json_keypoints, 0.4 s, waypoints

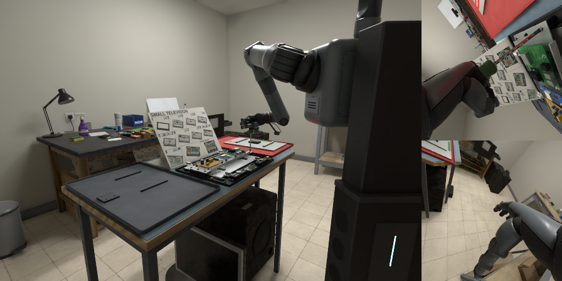R 469 -515 183, 0 0 -100, 98 21 0, 96, tips 17 -26 116, 31 121 114, 6 122 115, -20 122 111. L 512 316 176, -47 87 -14, -88 -45 14, 0, tips 23 -35 94, 25 -43 67, 6 -39 65, -13 -36 59. Base. Camera -684 453 370, 98 2 -22, 1 -100 -1
{"right": {"points": [469.1, -514.8, 303.1, 412.5, -526.7, 183.0, 526.0, -502.4, 183.2], "thumb": [16.5, -26.4, 115.9], "index": [30.7, 120.8, 113.8], "middle": [5.6, 122.3, 115.0], "ring": [-19.5, 121.9, 111.3]}, "left": {"points": [567.7, 211.8, 193.5, 502.8, 312.0, 177.6, 520.5, 320.9, 174.7], "thumb": [22.7, -35.3, 93.7], "index": [24.8, -43.4, 67.2], "middle": [5.6, -39.0, 65.4], "ring": [-12.9, -35.8, 58.9]}, "base": [0.0, 0.0, 0.000]}

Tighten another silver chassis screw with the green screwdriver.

{"right": {"points": [469.3, -514.6, 302.9, 412.7, -526.6, 182.9, 526.1, -502.2, 183.0], "thumb": [16.3, -29.8, 114.1], "index": [30.3, 120.5, 114.4], "middle": [5.6, 122.3, 115.1], "ring": [-20.0, 121.7, 111.3]}, "left": {"points": [554.2, 206.8, 192.3, 523.0, 322.0, 176.5, 542.5, 325.2, 173.6], "thumb": [22.7, -36.1, 93.7], "index": [24.8, -45.1, 63.9], "middle": [5.6, -43.1, 64.4], "ring": [-12.9, -40.8, 59.9]}}
